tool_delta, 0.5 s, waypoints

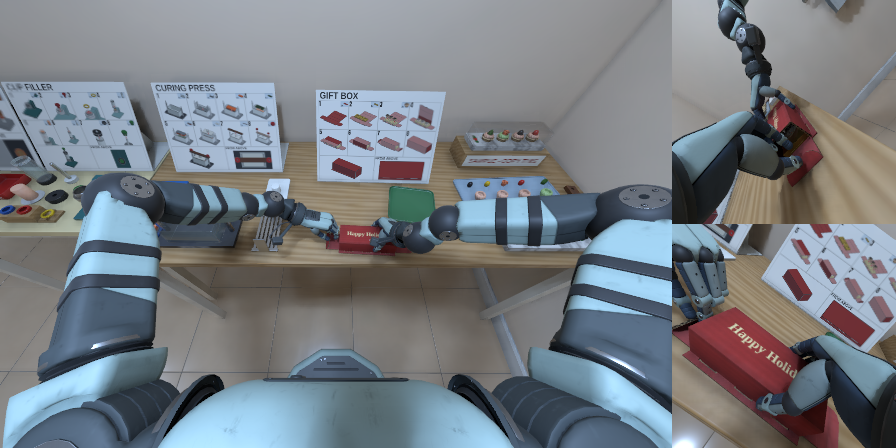R 117 579 356, -31 95 0, 2 1 100, 59, tips 12 5 104, 17 78 107, 4 75 105, -11 75 103. L -15 577 361, 37 93 -3, -93 37 6, 6, tips 13 -26 105, 13 -51 105, 5 -37 62, -9 -33 55. Base. Head 0 54. Camera 606, 0 82 58, 100 0 0

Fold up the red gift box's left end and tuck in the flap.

R500500501499500500486t501545488i500485501m500484498r500495500 L498511461472500500499t500499500i499500500m500500500r500500500 B500500500
